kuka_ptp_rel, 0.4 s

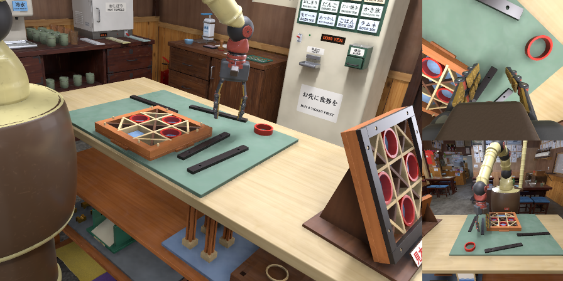R joints 20 35 33 65 1 48 -58, 673 -224 90, -2 2 -100, 61 -79 -3, 67. Torso joints 282. Base. Camera -249 -889 507, 71 56 -42, 65 -76 8

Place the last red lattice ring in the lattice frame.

PTP_REL {A1 1.62, A2 15.73, A3 -9.53, A4 -16.82, A5 0.03, A6 10.21, A7 3.53}
GRIP(82.2)
